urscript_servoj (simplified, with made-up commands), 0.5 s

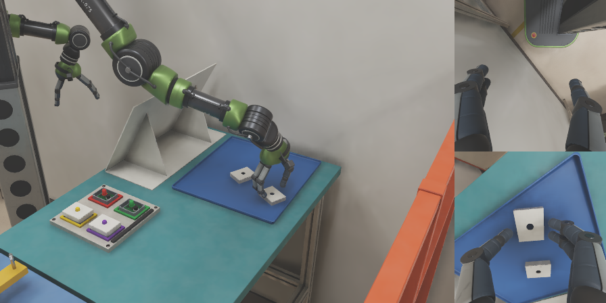R joints 34 28 46 37 -50 115, 586 -498 902, 0 0 -100, -97 -23 1, 58, tips 0 -38 145, 12 37 147, -12 37 147. L joints -4 -49 124 0 -108 -1, 100 219 945, 12 -1 -99, -99 9 -12, 126, tips 0 75 145, 12 -74 147, -12 -74 147. Torso joints 832. Base. Camera 74 -1545 1695, 29 81 -50, 94 -33 1
right: servoj([0.5894, 0.4863, 0.7969, 0.6511, -0.8807, 1.9996])
right: rq_move(138)
right: set_thumb([0.000, -0.038, 0.145])
right: set_index([0.012, 0.037, 0.147])
right: set_middle([-0.012, 0.037, 0.147])
left: servoj([-0.0756, -0.8578, 2.1680, -0.0061, -1.8847, -0.0122])
left: rq_move(0)
left: set_thumb([0.000, 0.075, 0.145])
left: set_index([0.012, -0.074, 0.147])
left: set_middle([-0.012, -0.074, 0.147])
set_torso([0.832])
set_base([0.000, 0.000, 0.0000])

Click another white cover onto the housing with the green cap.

right: servoj([0.5909, 0.5125, 0.7108, 0.6835, -0.8346, 1.9494])
right: set_thumb([0.000, -0.038, 0.146])
left: servoj([-0.0766, -0.8574, 2.1680, -0.0055, -1.8850, -0.0111])
set_base([0.000, 0.000, 0.0002])
